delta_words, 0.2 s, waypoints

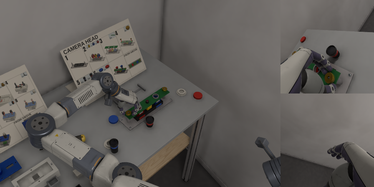R 438 823 397, 0 100 0, 95 0 30, 96, tips 15 -12 123, 21 106 124, 4 106 125, -13 107 122, -28 104 102. L -48 1017 870, -1 100 0, -99 -1 -12, 28, tips 14 -24 125, 24 -67 125, 7 -67 125, -10 -43 57, -22 -41 52. Base. Camera 1097, 0 72 70, 100 0 0

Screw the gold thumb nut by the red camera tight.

R right 0 L left 1 tipaway 1 ccw 26 open 3t500501500i500498500m500498500r500502506l501502506 B500500500
